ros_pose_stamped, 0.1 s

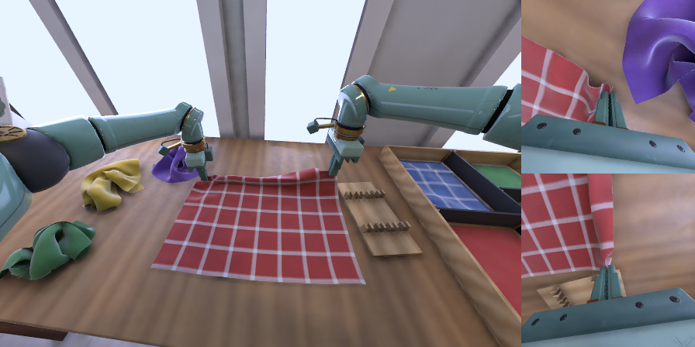R 626 -216 82, 0 0 -100, 100 0 0, 2. L 668 192 13, -2 -1 -100, 99 15 -2, 3. Base. Head 0 42. Camera 231 0 427, 74 0 -67, 0 -100 0
right_pose: {position: {x: 0.6256, y: -0.2158, z: 0.0819}, orientation: {x: 0.707, y: 0.708, z: 0.000, w: 0.002}}
right_gripper: {position: 0.0022}
left_pose: {position: {x: 0.6681, y: 0.1922, z: 0.0135}, orientation: {x: -0.652, y: -0.758, z: 0.008, w: 0.004}}
left_gripper: {position: 0.0028}
base: {forward: 0.0000, left: 0.0000, turn_left: 0.000}
head: {pan: 0.000, tilt: 0.732}

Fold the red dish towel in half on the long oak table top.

right_pose: {position: {x: 0.6261, y: -0.2156, z: 0.0816}, orientation: {x: 0.707, y: 0.708, z: -0.001, w: 0.001}}
right_gripper: {position: 0.0042}
left_pose: {position: {x: 0.6682, y: 0.1931, z: 0.0097}, orientation: {x: -0.652, y: -0.758, z: 0.007, w: 0.004}}
left_gripper: {position: 0.0014}
base: {forward: 0.0001, left: -0.0002, turn_left: 0.000}
head: {pan: 0.002, tilt: 0.733}
